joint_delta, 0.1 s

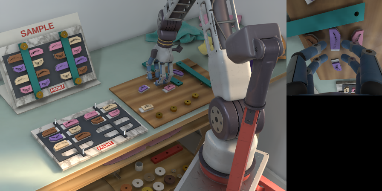R joints 44 36 108 12 39 156, 692 -343 35, 6 11 -99, -87 49 0, 32, tips 18 -24 146, 18 24 147, -18 24 147, -18 -24 147. Torso joints 383. Base. Camera 94 1056 1051, 34 -73 -59, -89 -46 5

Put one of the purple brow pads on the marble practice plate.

R500509502502488495491t500504500i500494500m500495500r500505500 B500500500
